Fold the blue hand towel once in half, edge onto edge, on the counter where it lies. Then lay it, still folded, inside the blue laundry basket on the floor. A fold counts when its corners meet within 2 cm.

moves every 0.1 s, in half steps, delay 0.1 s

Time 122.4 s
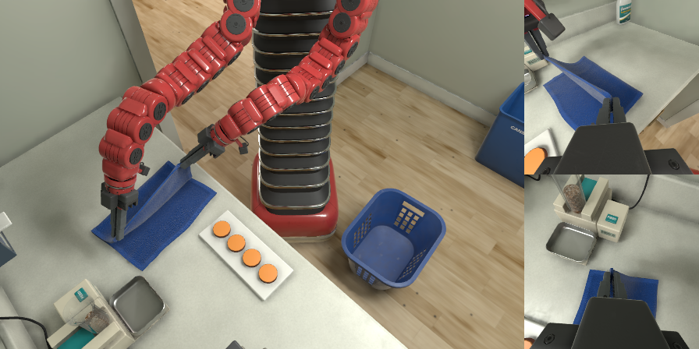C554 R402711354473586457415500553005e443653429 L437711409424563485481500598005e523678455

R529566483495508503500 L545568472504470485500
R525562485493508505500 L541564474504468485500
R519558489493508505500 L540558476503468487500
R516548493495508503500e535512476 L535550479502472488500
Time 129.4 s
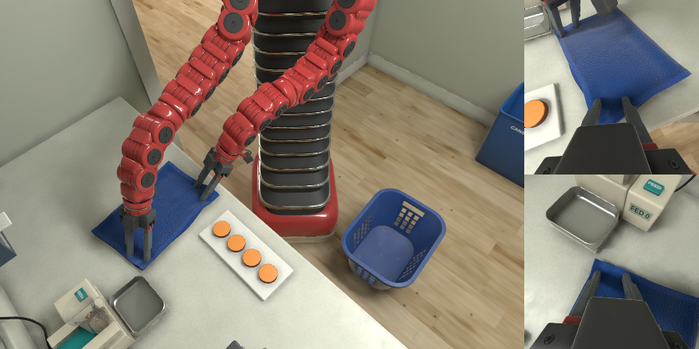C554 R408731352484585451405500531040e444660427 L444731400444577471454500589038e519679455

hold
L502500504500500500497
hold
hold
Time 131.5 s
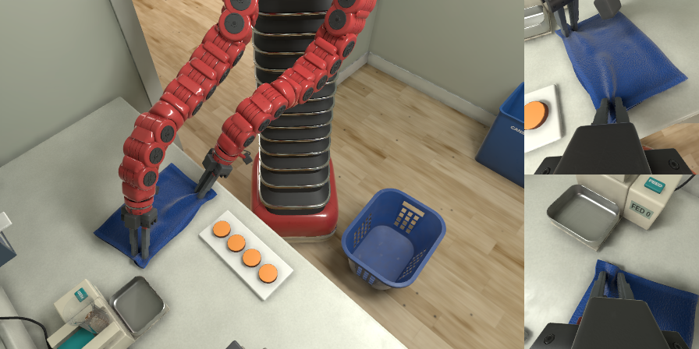C554 R408731353483585451405500531014e444662428 L443731399444577471454500589010e518678454

R506504505501500498494 L498504499501500498495
R505504504501500498494
L500506500
hold
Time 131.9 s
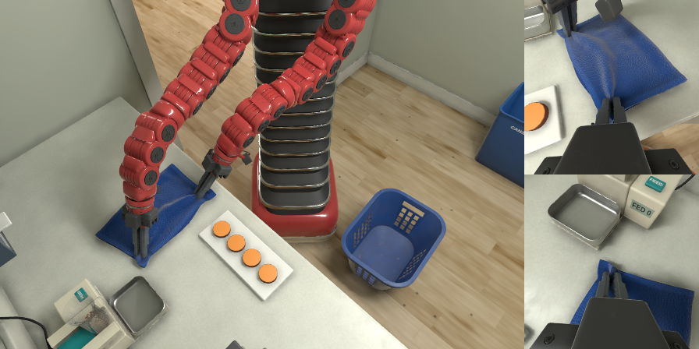C554 R409731353484585451405500531008e444662429 L443731399444577471454500589006e518678454

L502504501
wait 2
R503486503496498499500 L503486500500500503500
R506464499486496499500 L504464498499500507500
R507436498477494497500 L507436495497498513500
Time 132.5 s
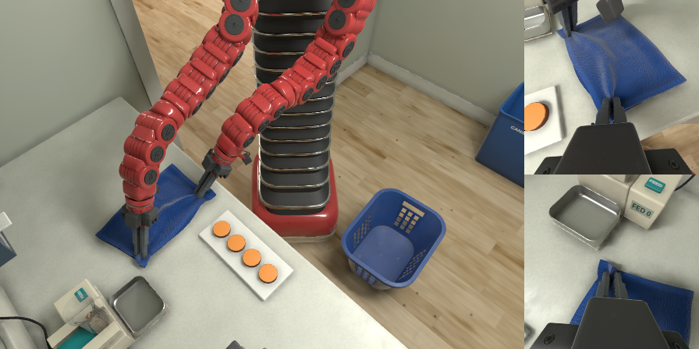C554 R409731353484585449405501531008e444663430 L443730399443577471454500589006e518678454

R513414497470490496500 L509414495498496519500
R515400497464488497500 L512400494498496522500
R517396498461486494500 L514398496498496522500
R517394495459486493500 L512396492497496523500
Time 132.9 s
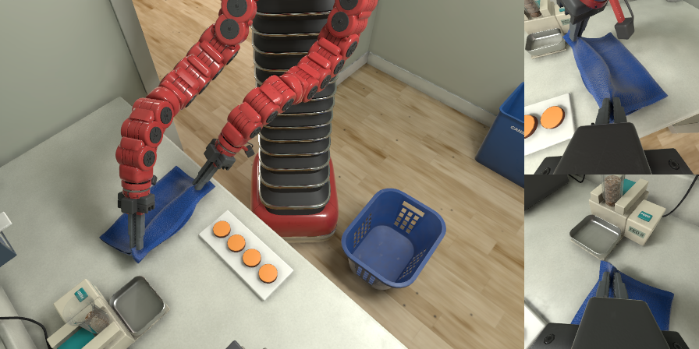C554 R411714352488573433403507525008e437666445 L445714398436570468452495588006e522677456

R515394497461486494500 L512394489497496523500
R515392494460486496500 L513398490498496522500
R515388494460486496500 L512394492498496522500
R514394499461486494500 L512398494498496522500
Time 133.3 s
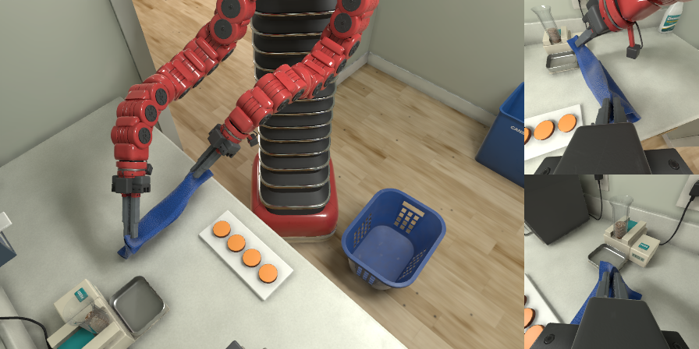C554 R413699351495559420402514517008e434667452 L447698396429561466451491587006e524675456

R516398500463488495500 L513402493498496522500
R512416502468490495500 L512420494498498519500
R510434500474492497500 L508436496499498514500
R507456501 L505460497
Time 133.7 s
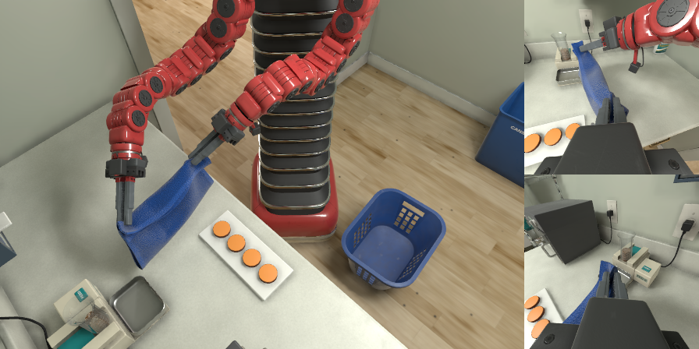C554 R414684351501542409402519508007e431668458 L449683395423552463450487586006e525672456

L503480500
hold
hold
R502496501498498499500
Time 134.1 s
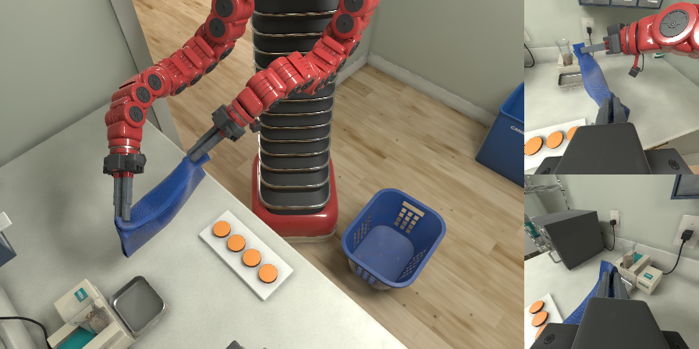C554 R415680351503538407402519505007e431669459 L449680394422551463450486585006e525671456

L502498504499500502500
hold
R503496503
L502496501
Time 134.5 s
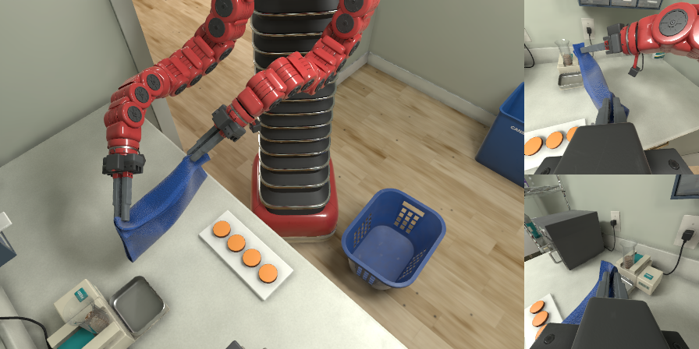C554 R415680351504537407402520504007e431669458 L449680395422550463450486586006e525671456

hold
hold
L503494503
hold
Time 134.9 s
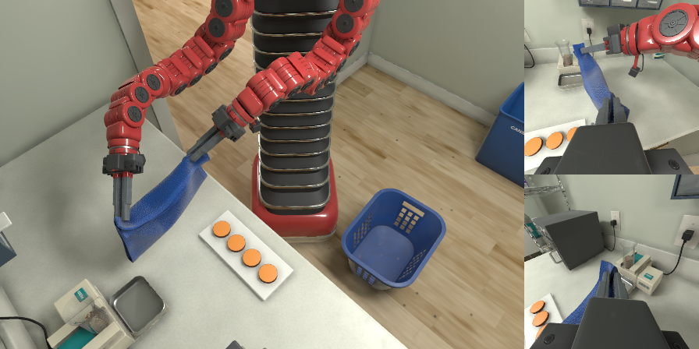C554 R415680351504537407402520504007e431669458 L449680394422550463450486586006e525671456

hold
hold
hold
hold
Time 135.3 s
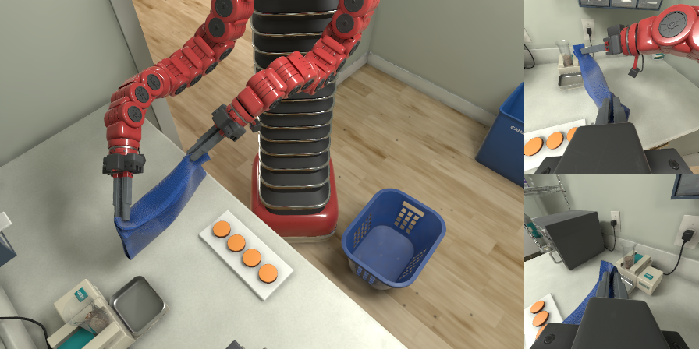C554 R415680351504537407402520504007e431669458 L449679395422550463450486586006e525671456

hold
hold
hold
hold
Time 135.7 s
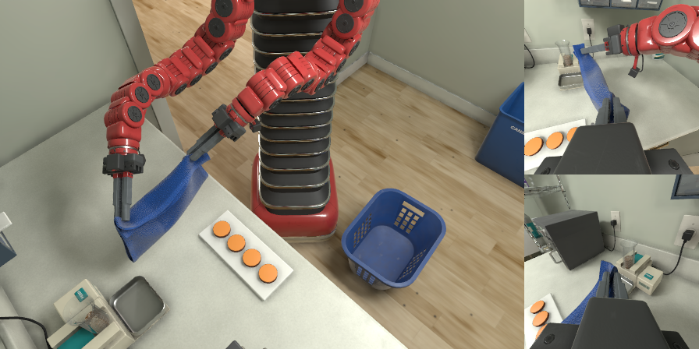C554 R415680351504537407402520504007e431669458 L449679395422550463450486586006e525671456

hold
hold
hold
hold
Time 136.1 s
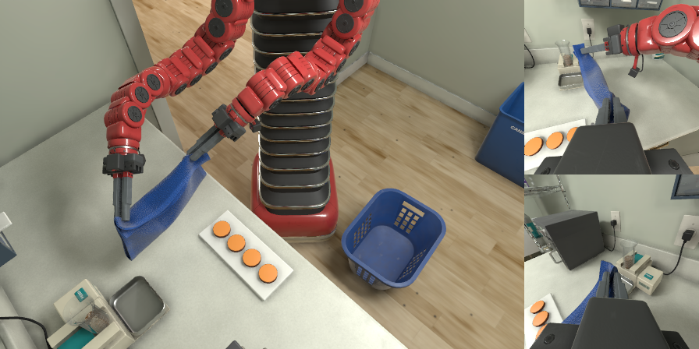C554 R415680351504537407402520504007e431669458 L449679395422550463450486586006e525671456

hold
hold
hold
R521490496 L522490492500500497500
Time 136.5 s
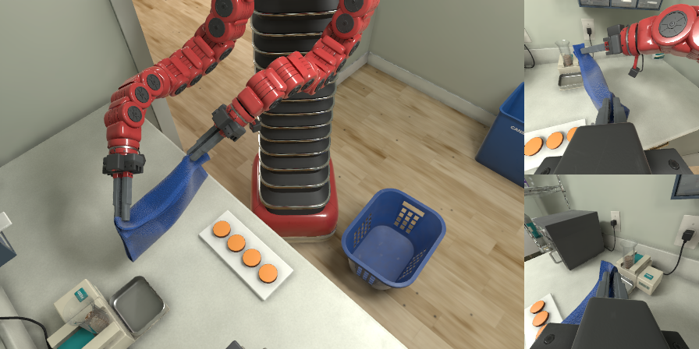C554 R415680351504537407402520504007e431669458 L449679395422550463450486586006e525671456

R540484489 L544484481499500492500
R569474479500502500500 L575474468499498486500
R588470471 L597468460498498483500
R605466466500504497500e541486472 L613464455496498479500
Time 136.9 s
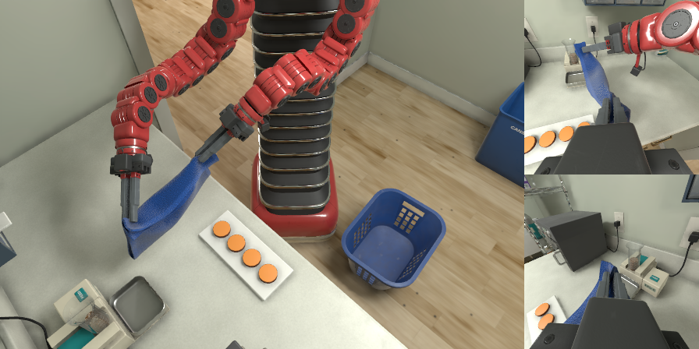C554 R422678348503538407402520505007e433669457 L457677391425554462449489585006e528669453

R613464465 L623464453496500476500
R616466468500502497500 L626468455497500475500
R618470472500502497500 L631470456497498475500
R618470475500502497500 L631470459496498473500e581460432
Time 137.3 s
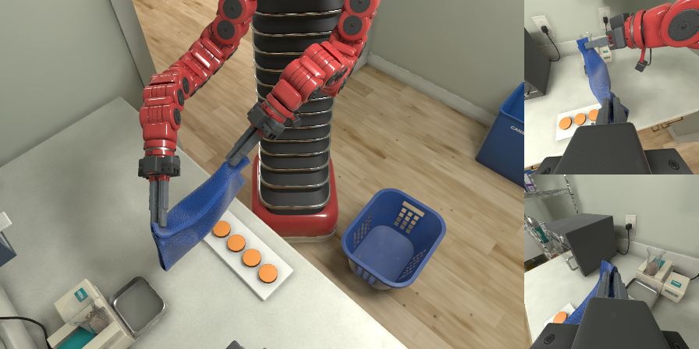C554 R441672342502538408403521507007e441666452 L477672383433562460448498585006e536664444

R619474478500504497500 L634474462496498473500e601460430
R622480480 L639482466497498472500e626456430
R626480481500504497500 L640484470497498472500e636450440
R625484485 L644488475497498472500e637446454
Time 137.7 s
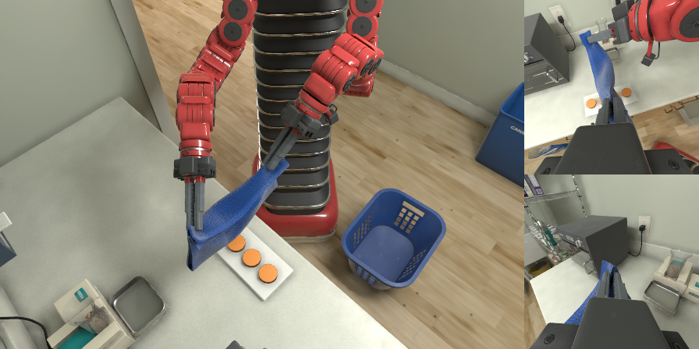C554 R461668338500538407403523509007e453667445 L500668376444571457447508584006e552658433

R624490490501504496500 L643490479496500473500e636446471
R623496494506502489500 L640494482493500477500e639452494
R623500497513502484500 L638498486490500484500e642458515
R625508498520500478500 L637504487486500491490e645470543
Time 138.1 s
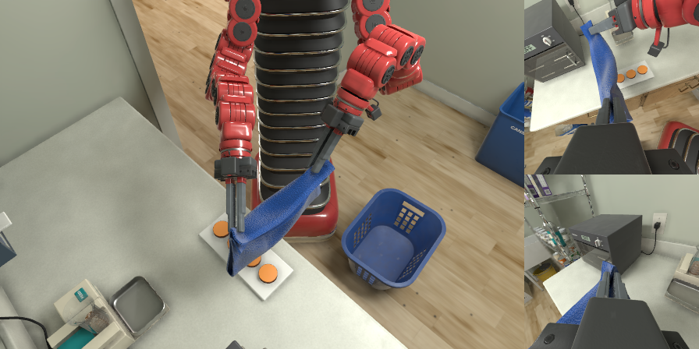C554 R485668335500541409405527512007e473667438 L527667372456577454449520583006e582647429

R627510500525500472500 L633508489481500498500e636484564
R625518501528500469500 L631514490480500502500e619506576
R624522503526500467500 L630520492480502502500e599524578
R623524504525500469500 L630526495480502502500e582540577
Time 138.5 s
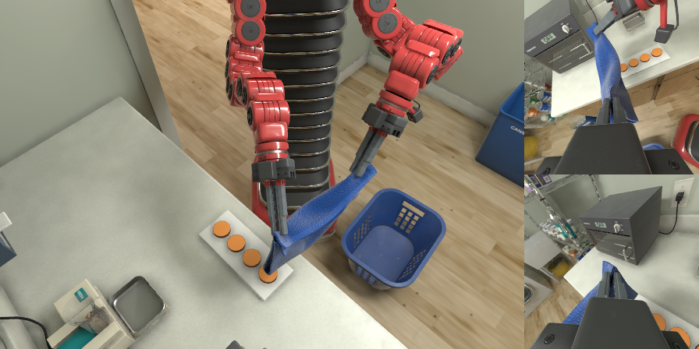C554 R504670335507552415410540516007e484664433 L547669370457573448449528581005e600645437

R623522507525498469500 L628530498479502501500e566550574
R619528512527498470500 L627530502479500501500
R620528514528498469500 L627532505479500501500
R619528519526500467500 L628536511480500502500
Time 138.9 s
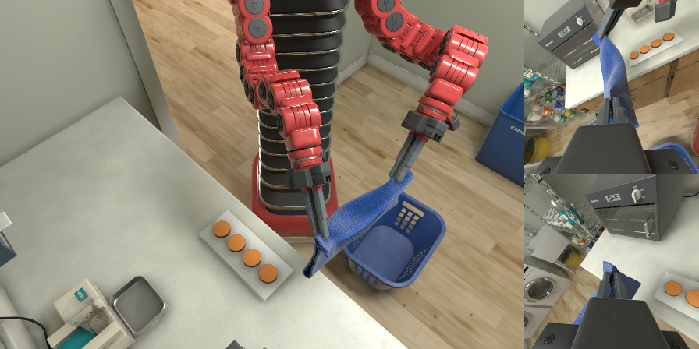C554 R526675335518562424418552523007e498660428 L570674369455566440450537578005e613652449

R618532523528500469500 L625534514480500502500
R615530529526500467500 L623532523479500501500
R615526536528498466500 L623532530479500501500
R612528547529498464500 L617530543477500500500
